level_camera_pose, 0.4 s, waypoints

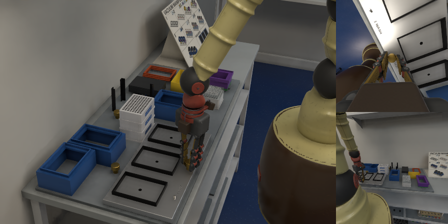R 91 825 1029, 1 100 1, -76 0 65, 26. Base. Camera 1752, 2 53 85, 100 -3 0
R523706507501600501424500565026 B500500500

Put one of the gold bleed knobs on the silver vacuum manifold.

R522707507500600501508499600021
